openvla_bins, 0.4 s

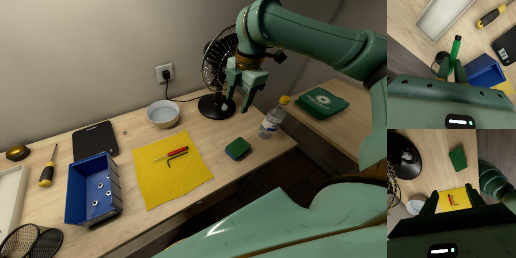R 136 -85 468, 0 64 77, 42 69 -58, 65. L -492 183 337, 0 64 77, 45 -69 57, 15. Base. Head -25 50. Camera 555, 0 -64 -77

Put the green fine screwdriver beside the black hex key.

128 128 128 128 128 128 150 165 114 145 127 165 172 21 128 128 128 128 128
